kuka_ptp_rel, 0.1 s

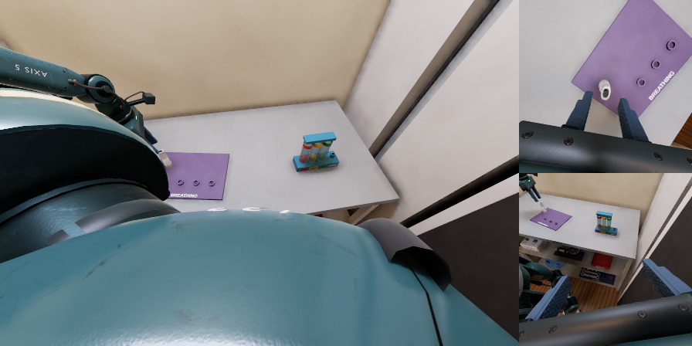R joints -18 49 73 133 -58 102 -38, 254 -340 389, 48 66 -58, 87 -44 22, 110. L joints 20 113 -64 105 -62 38 -53, 266 547 123, 15 -11 -98, -59 -81 0, 40. Torso joints 460. Base. Head 32 56. Camera 90 37 577, 48 30 -82, 52 -85 0

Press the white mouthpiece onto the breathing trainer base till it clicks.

R: PTP_REL {A1 -0.01, A2 -0.02, A3 -0.06, A4 -0.06, A5 -0.05, A6 0.00, A7 -0.08}
L: PTP_REL {A1 -0.95, A2 -1.58, A3 0.30, A4 -0.67, A5 -1.42, A6 -0.78, A7 1.05}
